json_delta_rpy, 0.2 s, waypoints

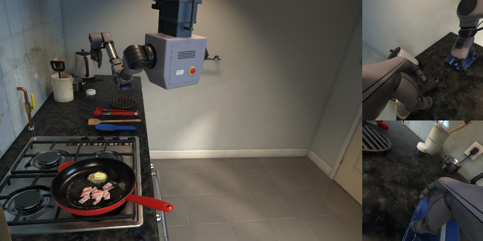R 638 -89 12, -7 -1 -100, 23 97 -3, 36, tips 16 11 124, 24 81 126, 5 44 74, -11 40 66, -27 38 59. L 638 126 210, 0 0 -100, -89 45 0, 25, tips 15 -19 124, 23 -74 126, 5 -43 74, -11 -40 66, -27 -38 59. Base. Camera -1028 930 695, 64 -64 -43, -67 -74 10

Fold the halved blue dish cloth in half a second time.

{"right": {"position": {"x": -2.3, "y": -3.4, "z": -4.0}, "rotation": {"roll": 0.0, "pitch": 0.1, "yaw": 0.0}, "grip": 0.43, "thumb": {"thumb_x": -1.1, "thumb_y": -4.5, "thumb_z": 0.0}, "index": {"index_x": 0.0, "index_y": 5.1, "index_z": 0.0}, "middle": {"middle_x": 0.0, "middle_y": 0.3, "middle_z": 0.2}, "ring": {"ring_x": -0.2, "ring_y": 0.1, "ring_z": -0.4}, "little": {"little_x": -0.3, "little_y": -0.1, "little_z": 0.1}}, "left": {"position": {"x": -0.4, "y": 0.0, "z": 0.0}, "thumb": {"thumb_x": 0.7, "thumb_y": 0.4, "thumb_z": 0.0}, "index": {"index_x": 0.4, "index_y": 0.7, "index_z": 0.0}, "middle": {"middle_x": 0.0, "middle_y": 0.2, "middle_z": -0.4}, "ring": {"ring_x": -0.2, "ring_y": 0.0, "ring_z": 0.1}, "little": {"little_x": -0.3, "little_y": 0.0, "little_z": -0.4}}}
